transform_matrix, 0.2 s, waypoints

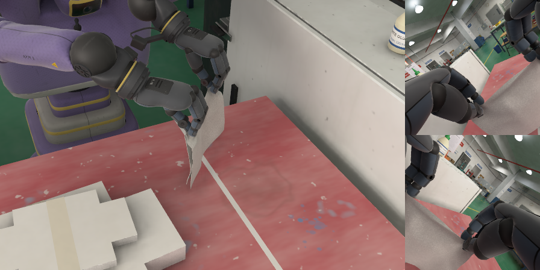R 736 72 955, 20 32 -93, 60 70 38, 0, tips 17 33 106, 26 41 107, 7 41 107. L 639 165 956, 31 21 -92, -69 -61 -38, 0, tips 17 -31 107, 26 -41 107, 7 -41 107. Camera 1275 -193 1451, -67 36 -65, 44 90 4
right matrix: -0.771 0.605 0.201 0.736 0.635 0.703 0.322 0.072 0.053 0.376 -0.925 0.955; gripper: 0.000; thumb: 0.017 0.033 0.106; index: 0.026 0.041 0.107; middle: 0.007 0.041 0.107
left matrix: 0.647 -0.695 0.314 0.639 -0.761 -0.612 0.215 0.165 0.043 -0.378 -0.925 0.956; gripper: 0.000; thumb: 0.017 -0.031 0.107; index: 0.026 -0.041 0.107; middle: 0.007 -0.041 0.107

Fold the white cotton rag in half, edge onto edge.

right matrix: -0.769 0.605 0.205 0.738 0.637 0.702 0.319 0.070 0.049 0.376 -0.925 0.954; thumb: 0.021 0.065 0.087; index: 0.026 0.019 0.092; middle: 0.007 0.029 0.100
left matrix: 0.643 -0.701 0.309 0.638 -0.765 -0.608 0.214 0.165 0.038 -0.374 -0.927 0.955; thumb: 0.022 -0.067 0.087; index: 0.026 -0.019 0.091; middle: 0.007 -0.028 0.099
